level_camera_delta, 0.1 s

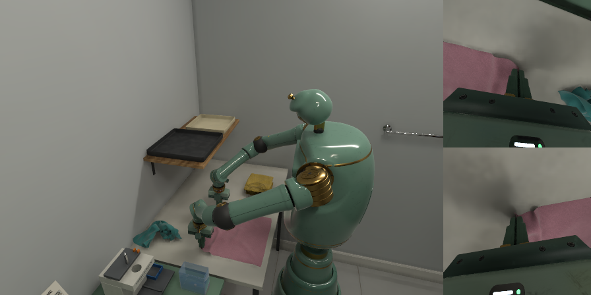R -44 981 1261, -1 100 1, 96 1 -27, 2. L -126 981 981, -1 100 1, -96 -1 27, 2. Base. Camera 1010, -1 43 90, 100 3 0

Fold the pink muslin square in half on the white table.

R508489498501500503503 L509489497501500503501 B500500500
